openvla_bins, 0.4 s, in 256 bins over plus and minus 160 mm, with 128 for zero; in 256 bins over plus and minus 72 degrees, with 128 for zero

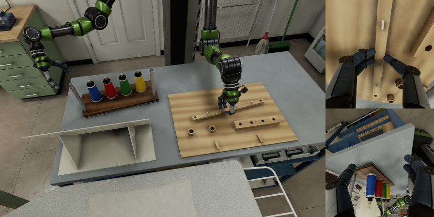R -542 -163 1046, 45 58 68, 13 -79 60, 110, tips 0 -65 146, 12 62 147, -12 63 147. L 308 5 957, 3 58 81, 28 78 -56, 17, tips 0 17 144, 12 -17 146, -12 -17 146. Base. Camera 813, -4 -60 -80

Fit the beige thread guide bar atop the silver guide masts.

128 128 128 128 128 128 223 128 128 128 128 128 128 128 128 128 128 126 124 128 128 128 4 128 128 128 128 128 128 128 128 128 128 128 128
